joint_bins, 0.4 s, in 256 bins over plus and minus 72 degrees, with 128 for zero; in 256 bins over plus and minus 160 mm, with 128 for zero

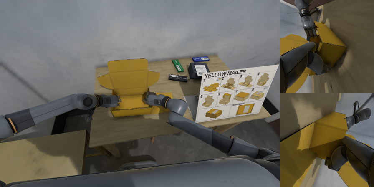R joints 2 46 -46 108 10 -7 -47, 539 -113 52, 88 5 -47, -5 100 2, 0, tips 16 42 107, 25 56 107, 6 45 63, -14 43 57. L joints 35 63 -67 96 -87 19 100, 510 121 34, 50 1 -86, -1 100 0, 8, tips 13 -34 122, 25 -58 123, 6 -58 122, -14 -59 121. Torso joints 697. Base. Head -6 54. Camera 121 -7 662, 58 -6 -81, -10 -99 0

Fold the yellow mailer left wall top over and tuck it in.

128 128 128 128 128 128 128 0 128 128 128 128 128 128 128 128 128 128 128 128 135 124 129 119 144 151 133 75 130 135 129 129 116 130 128 119 129 127 120 128 128 128 128 128 128 128
